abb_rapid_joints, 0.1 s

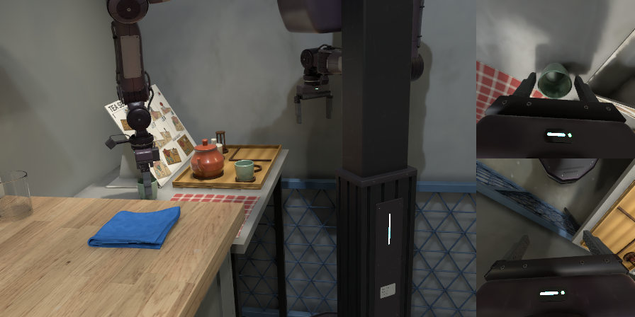R joints -4 1 -14 99 0 -95 13, 421 -137 132, 0 0 -100, 0 100 0, 110. L joints 49 75 -106 82 -34 -3 -1, 300 496 39, 0 0 -100, 99 -14 0, 78. Torso joints 929. Base. Camera -1028 701 515, 89 -33 -30, -37 -93 -7
T_ROB_R: MoveAbsJ [-3.9,1.0,-13.9,99.2,0.5,-95.1,13.5], vmax, fine, tool0;
T_ROB_R: g_MoveTo 110.0;
T_ROB_L: MoveAbsJ [48.9,74.8,-105.5,81.8,-33.7,-3.4,-1.2], vmax, fine, tool0;
T_ROB_L: g_MoveTo 77.7;
Set_torso [928.9];
Set_base [0.0,0.0,0.0];

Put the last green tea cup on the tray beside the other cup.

T_ROB_R: MoveAbsJ [-3.9,1.0,-14.0,99.1,0.5,-95.1,13.5], vmax, fine, tool0;
T_ROB_L: MoveAbsJ [48.8,74.8,-105.5,81.7,-33.8,-3.3,-1.3], vmax, fine, tool0;
T_ROB_L: g_MoveTo 37.7;
Set_base [0.1,0.0,0.0];
